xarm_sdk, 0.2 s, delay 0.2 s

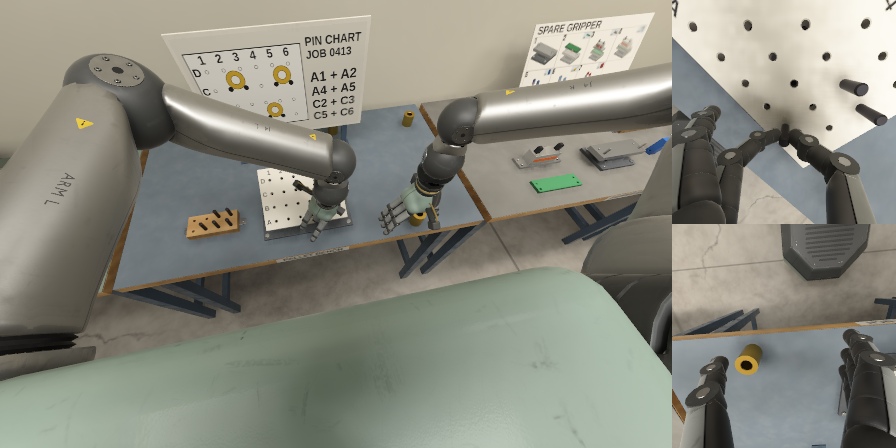R 402 -284 944, 0 0 -100, 0 100 0, 126, tips 0 -75 145, 23 74 147, 0 74 147, -23 74 147. L 498 -52 912, 36 5 -93, 68 -70 22, 6, tips 0 13 144, 23 -77 145, 0 -10 146, -23 -89 140. Base. Camera 120 -16 1511, 48 -9 -87, -20 -98 0
right.set_servo_cartesian([401.7, -284.4, 944.4, 180.0, -0.1, 180.0])
right.set_gripper_position(850)
right.move_thumb(0.0, -75.3, 145.1)
right.move_index(23.0, 73.7, 146.7)
right.move_middle(0.0, 73.7, 146.7)
right.move_ring(-23.0, 73.7, 146.7)
left.set_servo_cartesian([498.5, -51.6, 911.8, 166.6, -16.5, 48.0])
left.set_gripper_position(40)
left.move_thumb(0.0, 13.4, 144.0)
left.move_index(23.0, -77.4, 145.3)
left.move_middle(0.0, -10.2, 145.7)
left.move_ring(-23.0, -88.9, 140.1)
base.move(0.0, 0.0, 0.0)

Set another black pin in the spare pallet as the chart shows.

right.set_servo_cartesian([401.8, -284.2, 944.4, 180.0, -0.1, 180.0])
right.move_index(23.0, 73.6, 146.8)
right.move_middle(0.0, 73.6, 146.8)
right.move_ring(-23.0, 73.6, 146.8)
left.set_servo_cartesian([499.7, -51.6, 908.9, 166.6, -16.5, 48.0])
left.set_gripper_position(0)
left.move_thumb(0.0, 0.8, 138.4)
left.move_index(23.0, -78.1, 144.9)
left.move_middle(0.0, 9.7, 135.7)
left.move_ring(-23.0, -88.6, 140.4)
base.move(0.1, -0.1, 0.0)
